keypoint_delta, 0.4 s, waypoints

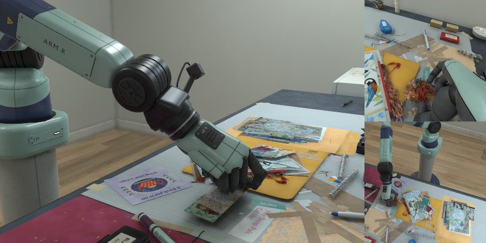R 92 265 555, 25 90 36, 81 0 -58, 25, tips 16 20 107, 16 74 108, 6 44 63, -10 43 56, -22 42 51. Camera 288, 0 26 96, 100 -1 0

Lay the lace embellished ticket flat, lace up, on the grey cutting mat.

R499510499503500497496500503t500502499i500497499m500500503r500499502l501499503
